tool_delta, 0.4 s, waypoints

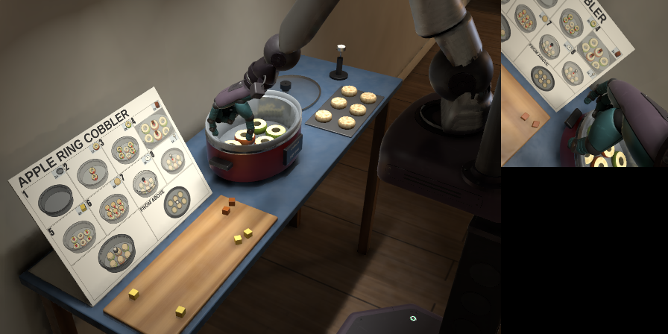R -54 700 1085, 1 100 2, -97 1 26, 44, tips 15 6 124, 15 87 125, 6 44 74, -10 40 66, -21 39 59. Base. Camera 890, -1 59 81, 100 2 0

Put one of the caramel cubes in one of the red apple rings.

R567500566500501504501t500500500i500501500m500500499r500500500l500500500 B500500500
